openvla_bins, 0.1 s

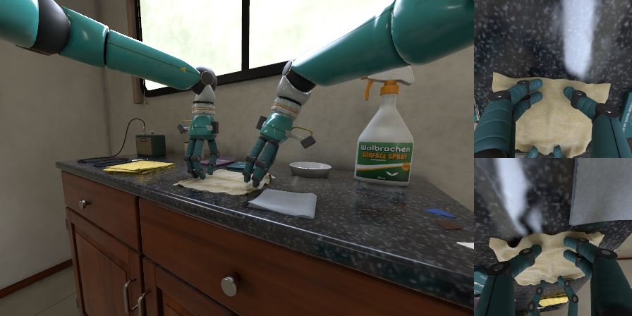R 45 44 426, -36 91 20, -44 3 -90, 33, tips 0 -26 146, 12 24 147, -12 24 146. L -88 36 502, 0 99 13, 45 -11 89, 32, tips 0 25 145, 12 -24 146, -12 -24 147. Head 33 8. Camera 942, 0 -99 -14

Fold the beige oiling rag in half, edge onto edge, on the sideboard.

128 128 128 128 128 128 16 128 135 125 128 122 126 128 123 126 128 128 128 128 128 128 16 128 122 126 128 133 126 128 134 126 128 128
